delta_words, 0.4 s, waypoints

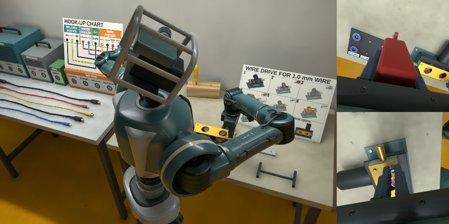R 201 921 943, 0 100 0, -40 0 -92, 8. L -66 753 1185, 0 100 0, 97 0 -26, 42. Base. Camera 1045, -5 63 77, 100 8 0

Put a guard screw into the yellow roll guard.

R down 4 tipaway 0 close 2 L up 1 ccw 1 close 17 B500500500
